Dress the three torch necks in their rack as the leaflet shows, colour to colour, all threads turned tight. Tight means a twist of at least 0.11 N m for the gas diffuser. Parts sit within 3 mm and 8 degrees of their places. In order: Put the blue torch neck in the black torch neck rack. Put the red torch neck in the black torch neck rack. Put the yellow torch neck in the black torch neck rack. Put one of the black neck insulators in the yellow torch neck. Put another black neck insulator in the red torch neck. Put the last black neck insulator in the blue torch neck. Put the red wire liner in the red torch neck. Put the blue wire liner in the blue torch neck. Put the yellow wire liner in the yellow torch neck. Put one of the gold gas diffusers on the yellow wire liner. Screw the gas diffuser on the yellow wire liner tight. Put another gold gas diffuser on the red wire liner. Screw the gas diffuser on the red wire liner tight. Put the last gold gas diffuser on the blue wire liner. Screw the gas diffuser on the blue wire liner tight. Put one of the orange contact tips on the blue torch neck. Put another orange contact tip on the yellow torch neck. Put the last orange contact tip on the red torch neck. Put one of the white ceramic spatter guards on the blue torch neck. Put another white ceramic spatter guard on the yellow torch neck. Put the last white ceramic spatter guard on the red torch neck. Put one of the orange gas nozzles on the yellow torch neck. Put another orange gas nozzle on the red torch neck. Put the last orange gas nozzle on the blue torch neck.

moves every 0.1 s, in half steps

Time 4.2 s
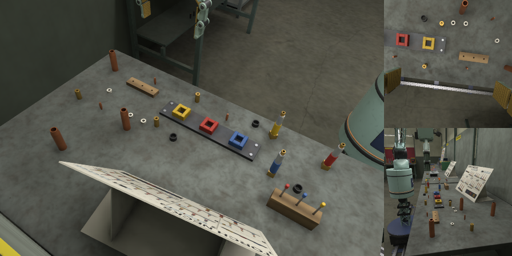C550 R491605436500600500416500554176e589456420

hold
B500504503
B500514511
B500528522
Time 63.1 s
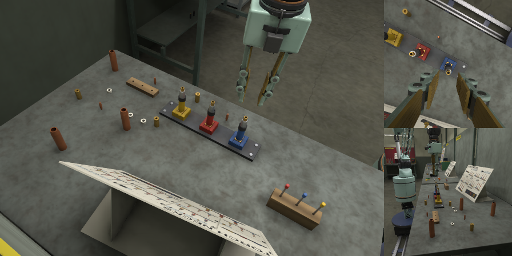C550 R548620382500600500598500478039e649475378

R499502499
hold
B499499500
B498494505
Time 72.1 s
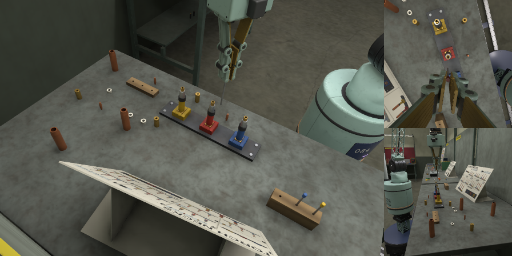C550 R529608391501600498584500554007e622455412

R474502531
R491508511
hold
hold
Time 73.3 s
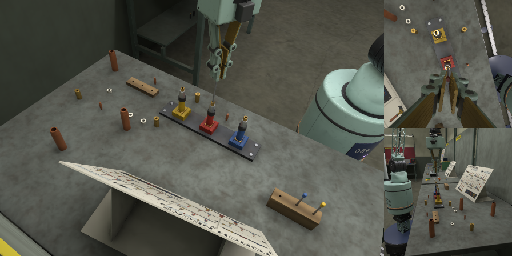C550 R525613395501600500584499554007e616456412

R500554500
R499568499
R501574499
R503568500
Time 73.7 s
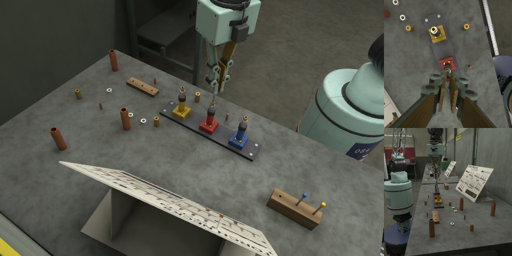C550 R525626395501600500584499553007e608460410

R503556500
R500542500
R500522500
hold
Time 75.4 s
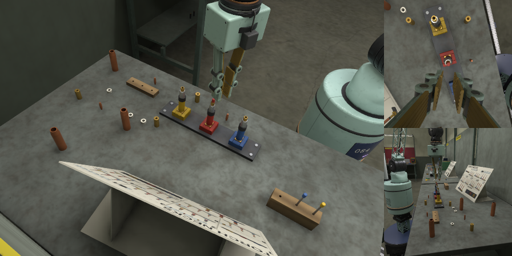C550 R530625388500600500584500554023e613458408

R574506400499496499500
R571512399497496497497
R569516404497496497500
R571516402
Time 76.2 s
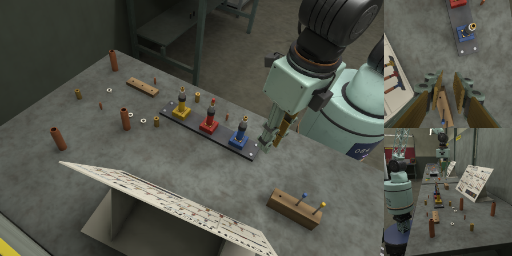C550 R559630349499600502581500558025e624457391

R576510408496496496500
R575514407496496496500
R569520409
R554528428493496495500
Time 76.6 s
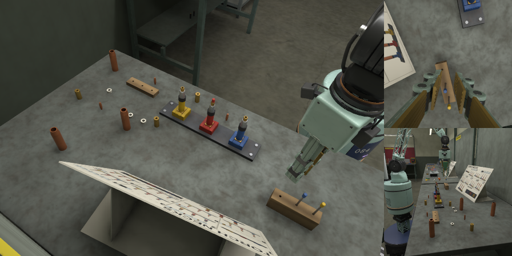C550 R574633330498600502580500560028e628458381

R537532451
R518526478495498497504
R508516491
hold
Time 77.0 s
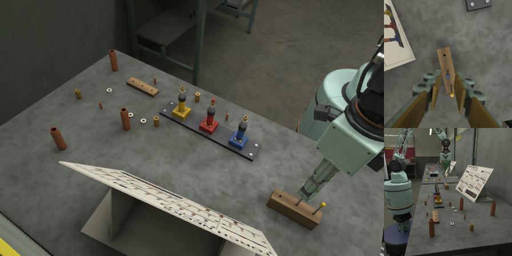C550 R578638323499600501579500561028e627460376

R500502500497500497500
R501500501499500499497
hold
hold
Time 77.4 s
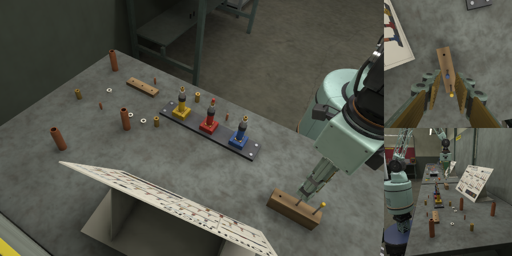C550 R579638324500600500579500561029e627460376

hold
hold
R500518497
R500534494500500500471
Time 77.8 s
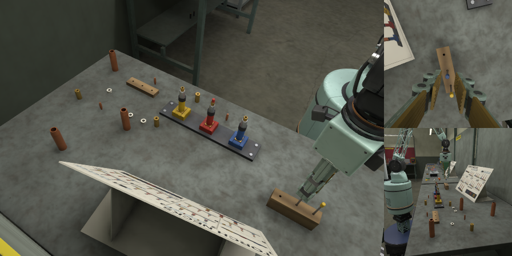C550 R579640323500600500579500561026e626460375

R499532496
hold
hold
hold
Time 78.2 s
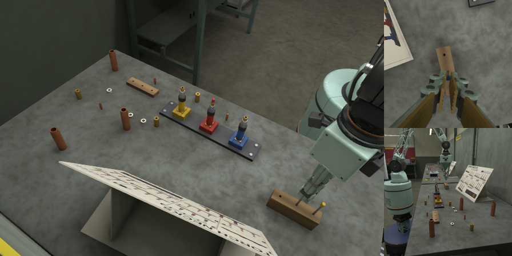C550 R579643323500600500579500561007e624462373

hold
R500474500
R500448500
R501430501
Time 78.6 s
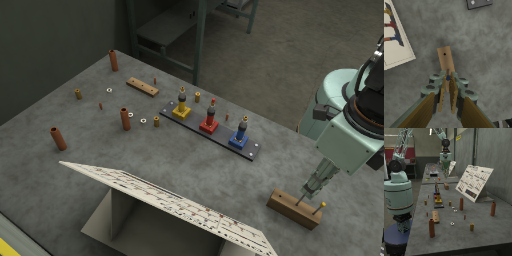C550 R579636323499600499579501561007e627460376

R500440500
R500464500
hold
R500502500
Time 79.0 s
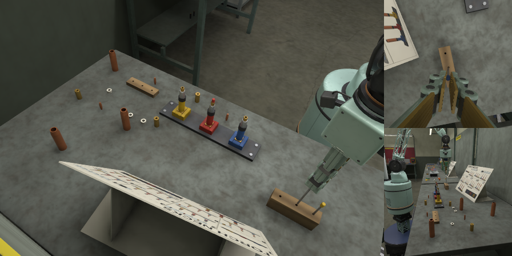C550 R578630323500600500579500561007e632457381

hold
R500496503
R492482518
R481466539
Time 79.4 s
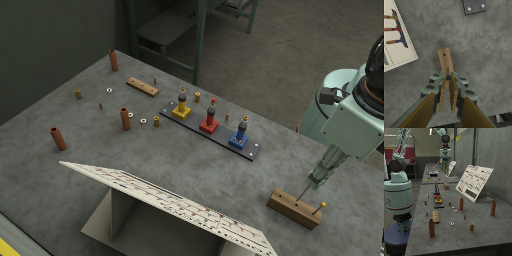C550 R578628325500600500579500561007e632457382

R464460564499500499500
R451464584
R445468592
R449468590
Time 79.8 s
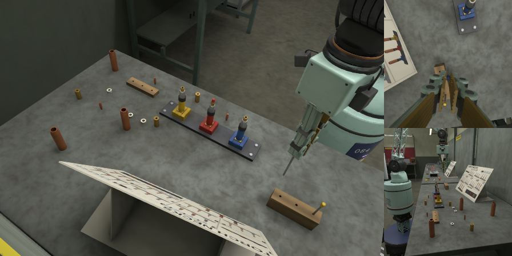C550 R568620342502600497579501561007e634454394

R452470593
R453468595
R455464594
R456462589
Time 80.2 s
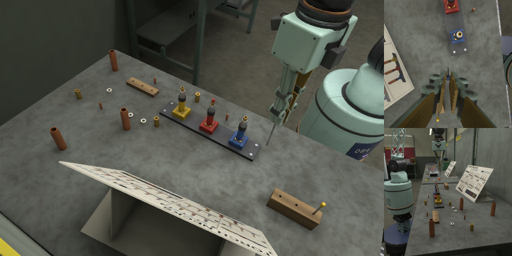C550 R559613361501600497579501561007e637452404

R455466588
R449470588
R454482575
R467492559
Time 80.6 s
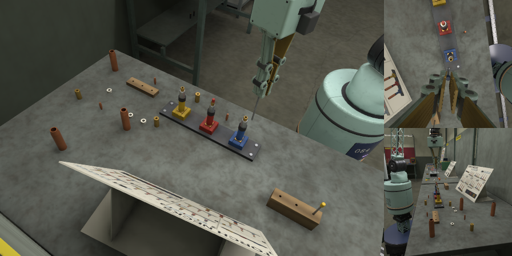C550 R550608377501600497579501561007e638451410

R483502532
R492504512
hold
R499502499
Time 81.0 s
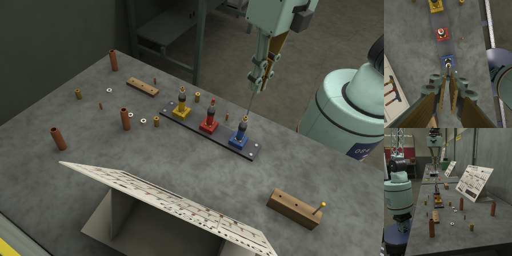C550 R548608380500600500579500561007e637451410

hold
hold
R500506503
R498512504
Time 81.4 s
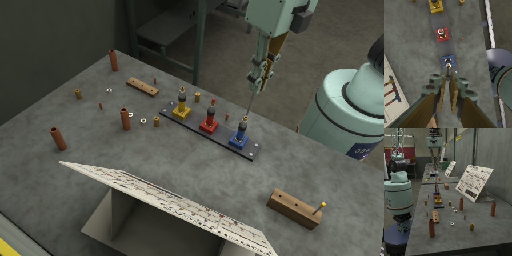C550 R548609380500600500579500561007e636451410

R498518504
R500522500
R500530500
R500540500501500501500
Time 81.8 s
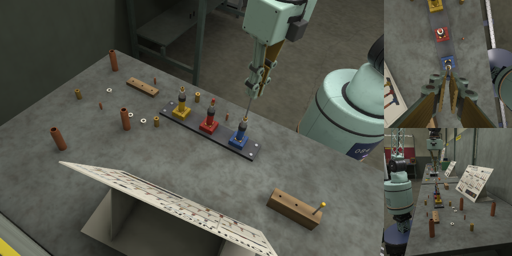C550 R548614380501600500579500561007e633452409

R503554500
R504566499
R503572500
R501570501
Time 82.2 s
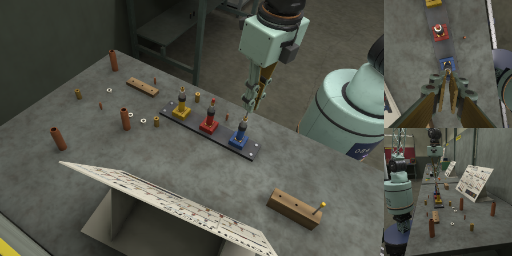C550 R549628380501600500579499561007e624455406

R500558500
R500542500
R500522500
R500508500
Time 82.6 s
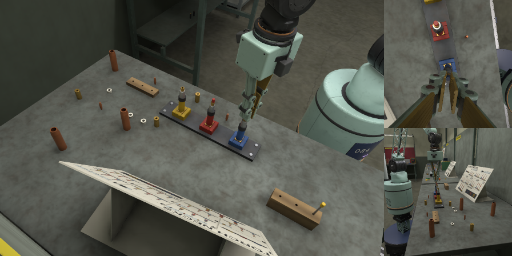C550 R548635380500600500579500561008e617457404

hold
hold
R500504500500500500515
hold
hold
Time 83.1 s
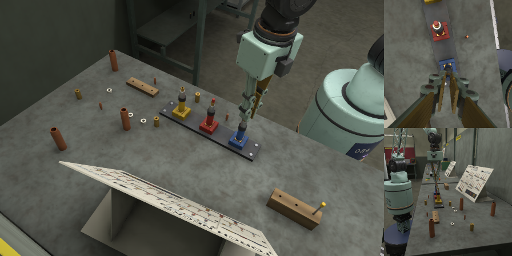C550 R548635380500600500579500561015e617457404

hold
hold
hold
hold
hold
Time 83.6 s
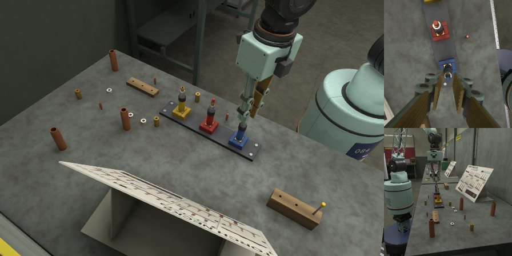C550 R548636380500600500579500561023e616457403

R500466500
R503436495
R525436465
R545468428500500500505
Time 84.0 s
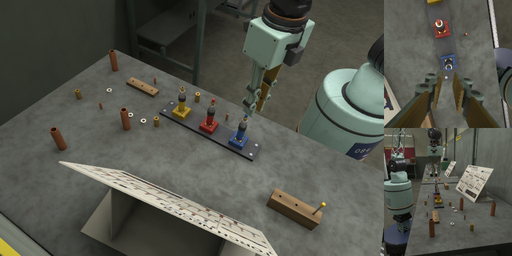C550 R551626376500600500579500561023e625454405

R560496404
R563510402499500499503
R560520402
R561520400
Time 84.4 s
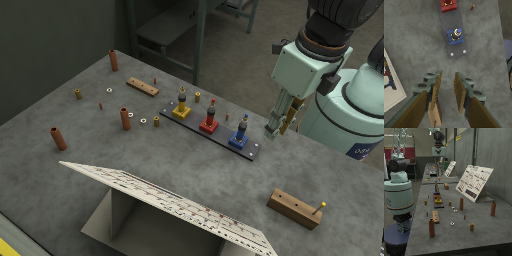C550 R563627356499600502580500560026e630454398

R564518403
R565518405
R567520403
R565522402495498497503
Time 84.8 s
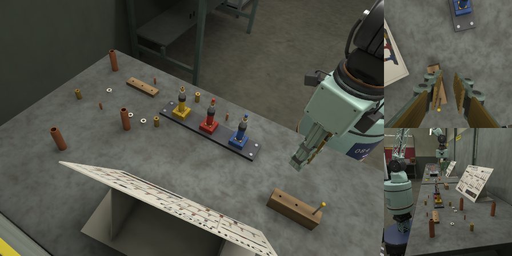C550 R576631336498600502580500561026e632455388

R567522403
R565522410495500494500
R550528429
R530534452
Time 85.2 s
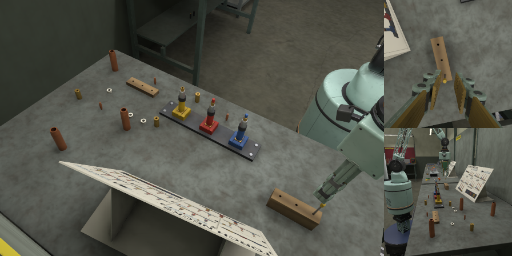C550 R587636320499600502580499561029e633458377

R514524477
R505512490
R501504499
R500502500
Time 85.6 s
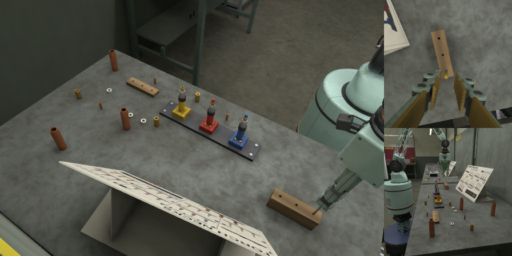C550 R589639318500600501579499561029e632459373

hold
hold
R497510497
R496520496
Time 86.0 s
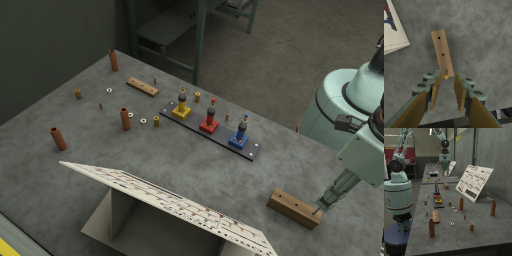C550 R588640318501600500579500561029e631459373

R495524494
R497520500
R499512501
R500506500
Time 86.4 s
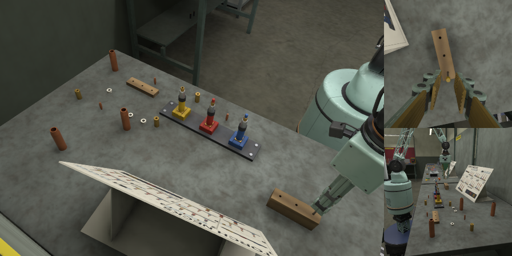C550 R588643317501600500579499561029e628461370

hold
R500500500499500501471
hold
hold
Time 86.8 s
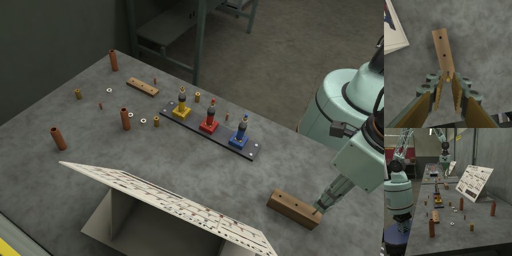C550 R588643317500600499579500561012e629461370

hold
R500500500
hold
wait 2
R500472500
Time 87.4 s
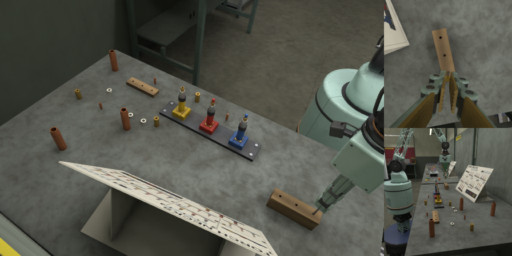C550 R588643317500600499579500561007e629461370

R501444501
R501428501
R499438496
R499462496
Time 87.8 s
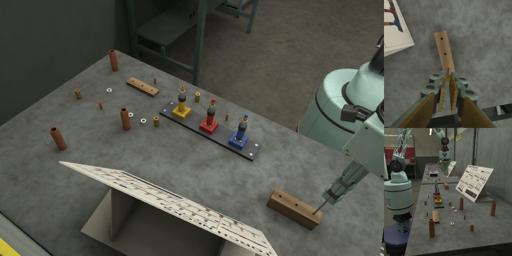C550 R588631317500600499579501561007e635457379

R500486497
hold
hold
R485482519
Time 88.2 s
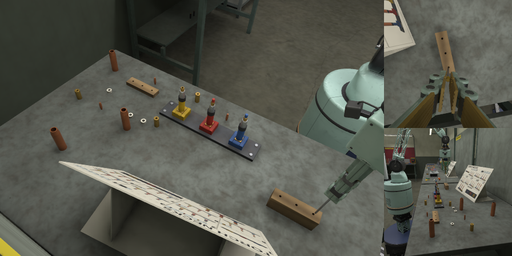C550 R588630317500600499579500561007e636457379

R465468539
R441466560
R425482569
R417490579
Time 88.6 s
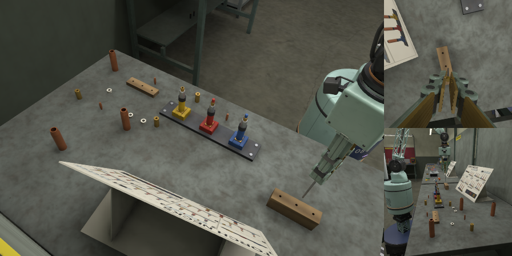C550 R577624327501600498579500561007e635455388

R419488583
R423484585
R428482585
R427480583507500505500
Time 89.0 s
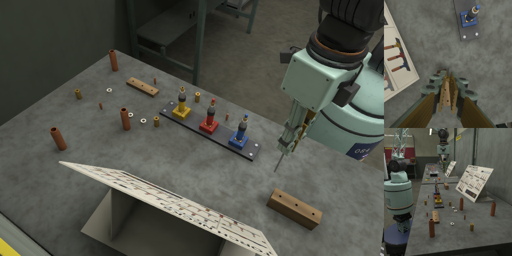C550 R563621342502600497579500561007e630454395

R423478582
R421478583
R420480582
R420482582
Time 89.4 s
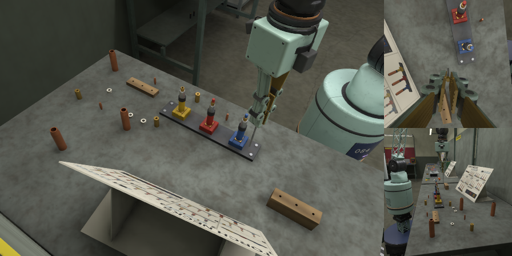C550 R546616361502600498579500561007e626455401

R420482582
R423484582
R423486582
R426488582
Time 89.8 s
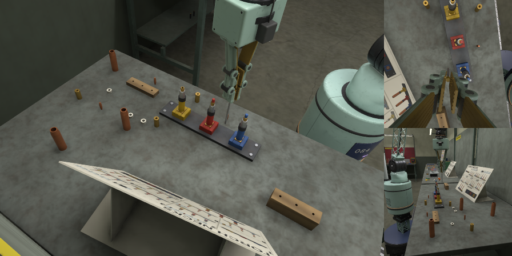C550 R530613378501600498579500561007e619456406

R426488582
R427486581
R426484579
R424482581
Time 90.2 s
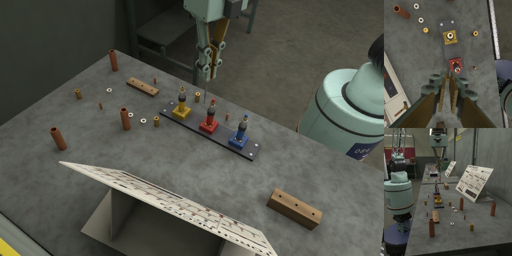C550 R516609394501600498579500561007e611458412

R426486579
R437494567
R452498551
R471504528
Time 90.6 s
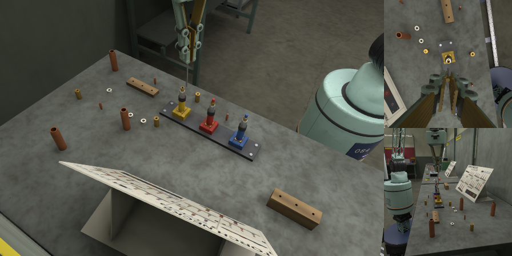C550 R503607408501600498579500561007e603462417

R488504511
hold
R501502499
hold
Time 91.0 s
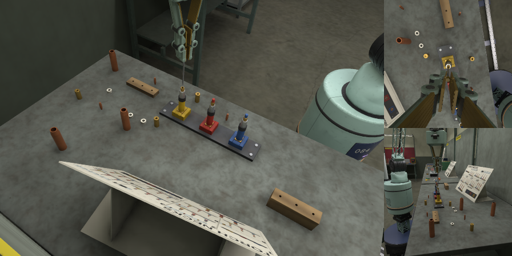C550 R501608410500600500579500561007e602462417

hold
R499506501
R497514503
R497520503
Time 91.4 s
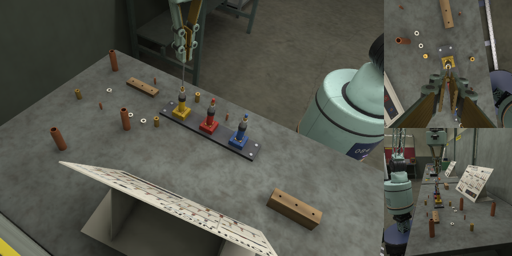C550 R501609410500600500579500561007e601462417

R500522500
R501530499
R501540499
R500554500
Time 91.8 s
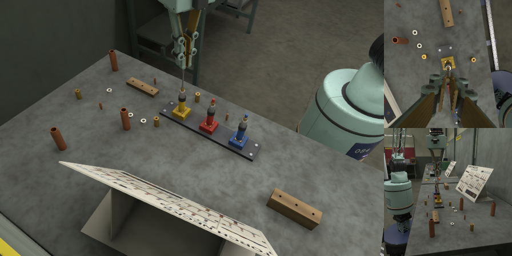C550 R501615410500600500579500561007e598464416

R501566501
R500574500
R500574500
R500558500
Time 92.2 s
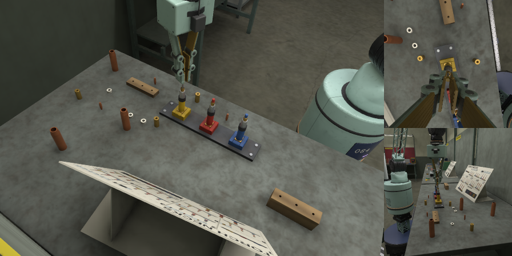C550 R501630410501600500579499561007e590468416

R500542500
R503520500
hold
R500504500
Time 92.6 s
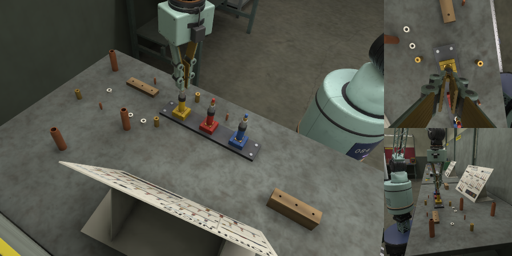C550 R501635410500600500579500561007e587469416

hold
R500504500500500500515
hold
hold
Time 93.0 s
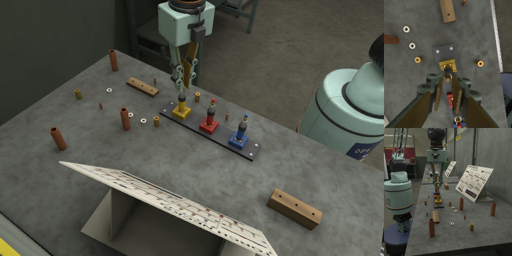C550 R501636410500600500579500561023e587470416

hold
hold
hold
R500466500
R493436501500496500500
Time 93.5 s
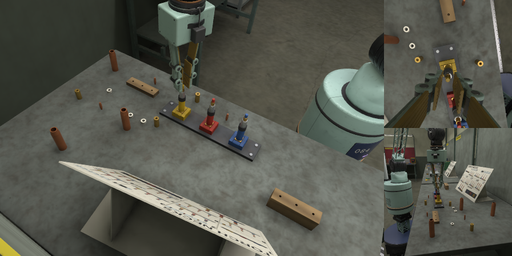C550 R501634410500600500579500561023e588469416

R460438506500482500505
R418474514500466497504
R393512521500454497500
R390528523500448500500
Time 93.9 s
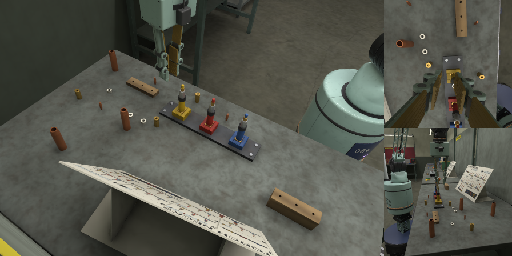C550 R488626412501600500565500576028e583472417

R390538523500446503500
R390540520500446503503
R393540521500446503500
R391542522501446504505
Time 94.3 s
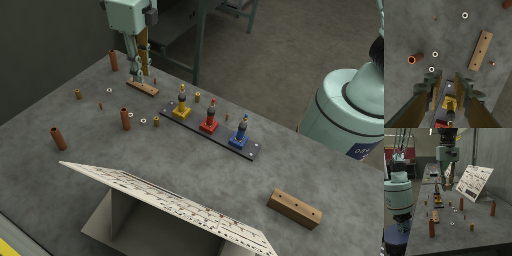C550 R466633416502600499532500595028e564486419

R387544523500446506500
R384544520500446506500
R385542522500446506500
R387542520500446506503
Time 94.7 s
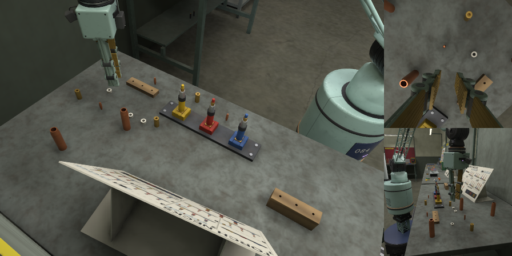C550 R443641420503600500494501600032e546503421

R390540520500446506500
R387542517500446506500
R388540519501446507500
R394540519501450507500
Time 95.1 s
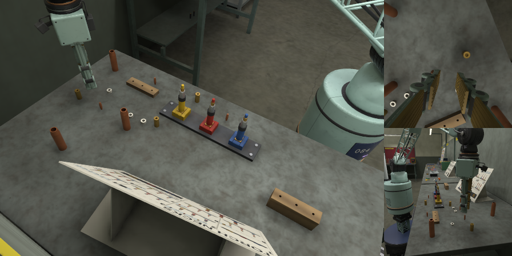C550 R421649424503600500457501590035e530525423

R418540516500460506500
R446544511500474506505
R473536505
R489518502
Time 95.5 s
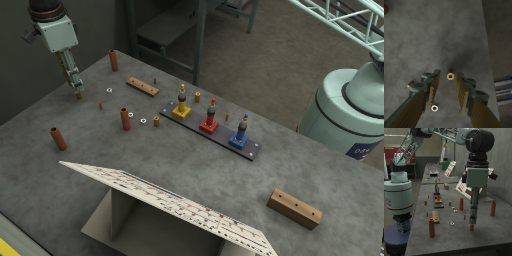C550 R409657426502600500439502580035e521541424

hold
R499500501500500503497
hold
hold
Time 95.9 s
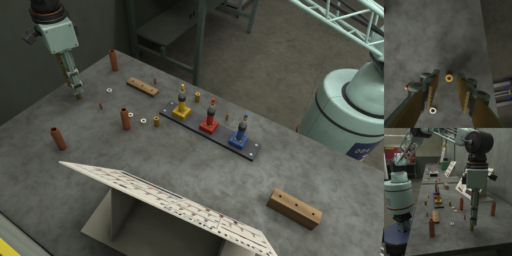C550 R408657427501600500439501580037e522541424

hold
hold
hold
R501518504
